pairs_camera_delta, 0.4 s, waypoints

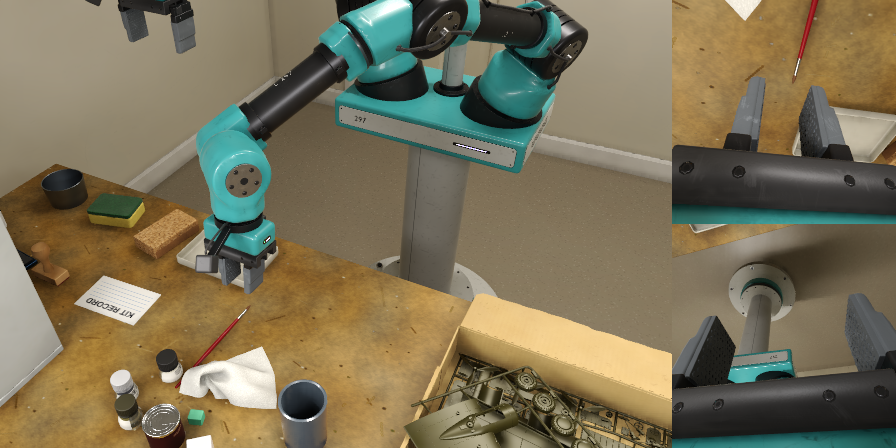R -289 -309 952, 1 78 63, -87 -30 39, 94. L -145 82 895, -4 84 54, -88 -28 38, 32. Camera 729, -1 -78 -63

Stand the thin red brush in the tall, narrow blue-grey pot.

R: position x=+0 y=+0 z=+0 | L: position x=-24 y=+45 z=+31 rotation rx=-0.5 ry=+0.1 rz=+0.7
